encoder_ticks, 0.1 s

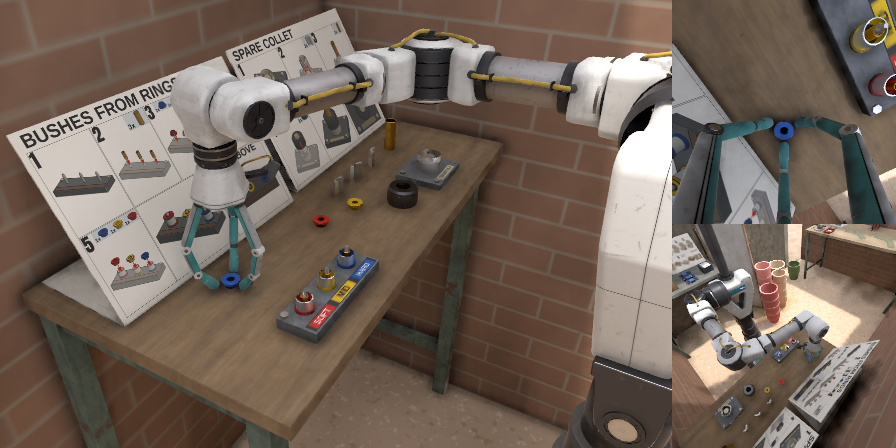R joints 92 5 -86 89 86 -93 -41, 572 137 17, 0 0 -100, -57 82 0, 38, tips 0 -26 200, 22 13 200, -22 13 200. Torso joints 285. Base. Camera 15 610 573, 50 -68 -54, -80 -60 0
3090,2108,1066,3065,3029,988,1584,38,0,-26,200,22,13,200,-22,13,200,285,0,0,2048

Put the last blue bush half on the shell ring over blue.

3090,2108,1066,3065,3029,988,1584,30,0,-21,200,17,10,200,-17,10,200,285,0,0,2048
